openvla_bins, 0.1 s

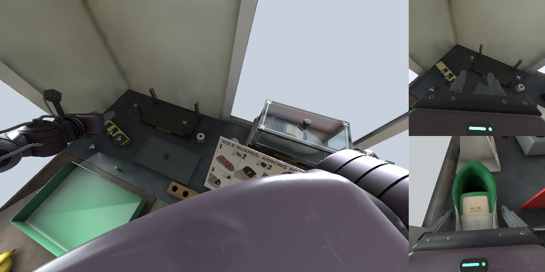R 777 207 702, 70 58 43, -35 79 -49, 110. L -362 -77 518, -1 -40 92, 100 -1 0, 51. Base. Camera 1625, 0 -53 -85

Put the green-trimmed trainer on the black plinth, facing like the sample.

128 128 128 127 128 128 167 128 128 128 128 128 128 117 128 128 128
